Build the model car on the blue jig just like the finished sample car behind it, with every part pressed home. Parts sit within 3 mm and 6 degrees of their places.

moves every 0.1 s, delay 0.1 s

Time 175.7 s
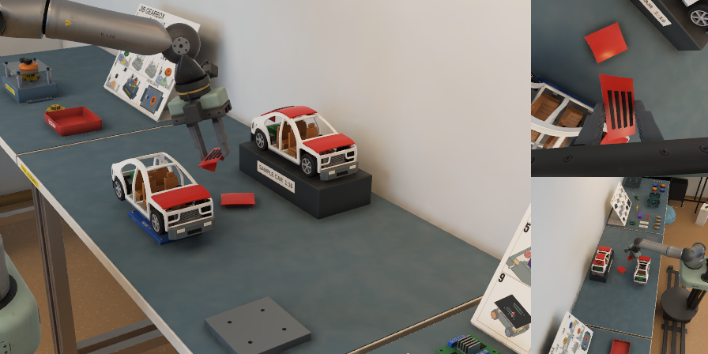C523 R475633585525596493591474469037e374563566

R447485517493529497500e464525506
R448491517492529494500e464530506
R450498516492527492500e468533505
R460509513493521492500e475532505
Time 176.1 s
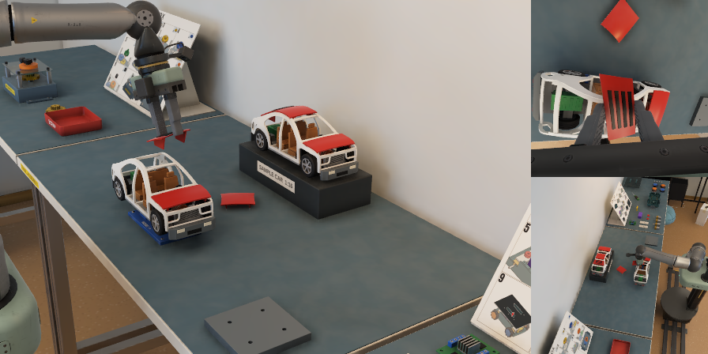C523 R452626592522594474569466436037e358573569

R472517509495514494500e483527504
R486518505498508497500e491518503
R495515502
R499508500
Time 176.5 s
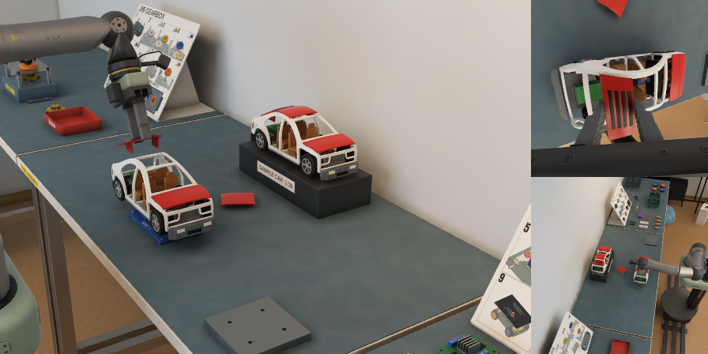C523 R440632596524589462549455425037e350584570

hold
hold
hold
R500504500500500499500
R500508501500500498500
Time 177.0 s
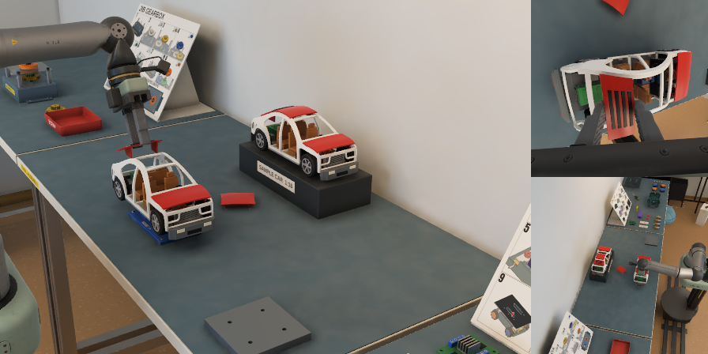C523 R439634596523589462549455425037e349585570

R500510501
R500509500
R500508500
R500507500
